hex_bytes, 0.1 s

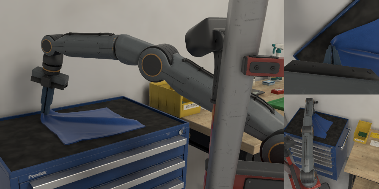R -371 409 1195, -22 97 13, 96 24 -12, 4. Camera 508, 1 27 96, 100 -2 0

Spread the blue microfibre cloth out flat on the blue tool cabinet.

8027FB7EE7F78007FFCBF
